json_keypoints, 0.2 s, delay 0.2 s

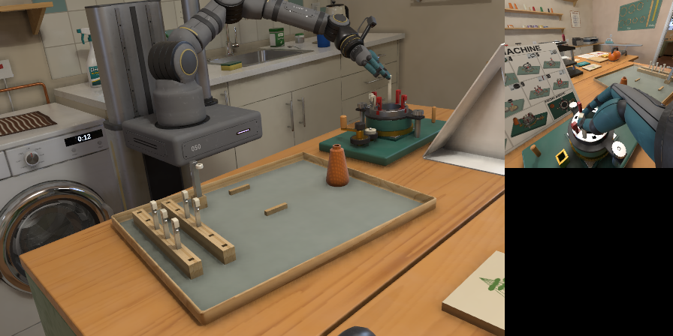R 425 409 1027, 65 35 -68, 48 -88 0, 2, tips 13 28 104, 14 49 105, 6 37 55. Base. Camera 1102 -629 1264, -72 59 -36, 66 75 -9
{"arm": {"points": [347.4, 367.3, 1107.6, 420.2, 418.8, 1026.5, 430.8, 399.3, 1026.6], "thumb": [12.8, 28.5, 104.1], "index": [13.7, 49.2, 105.4], "middle": [5.5, 37.4, 55.5]}, "base": [0.0, 0.0, 0.000]}

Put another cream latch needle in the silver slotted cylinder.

{"arm": {"points": [346.3, 367.3, 1092.0, 419.6, 418.0, 1010.9, 429.2, 400.1, 1011.0], "thumb": [12.9, 32.5, 102.9], "index": [14.3, 45.0, 104.2], "middle": [5.5, 37.3, 55.2]}, "base": [0.1, 0.1, 0.000]}
